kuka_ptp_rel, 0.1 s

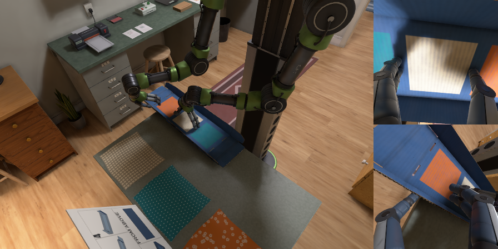R joints 18 9 88 -19 -98 -161, 399 -369 65, -60 17 -78, -51 67 54, 60, tips 0 -43 146, 12 34 147, -12 34 147. L joints -55 4 87 25 -60 139, 317 -183 16, 0 1 -100, 1 -100 -1, 126, tips 0 76 145, 12 -74 147, -12 -74 147. Torso joints 718. Base. Camera 823 464 950, -39 -51 -77, -74 67 -7

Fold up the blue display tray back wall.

R: PTP_REL {A1 0.21, A2 -1.10, A3 1.42, A4 0.16, A5 0.51, A6 0.01}
R: GRIP(44.4)
R: SET_thumb({thumb_x 0.0, thumb_y 1.4, thumb_z 0.0})
L: GRIP(118.3)
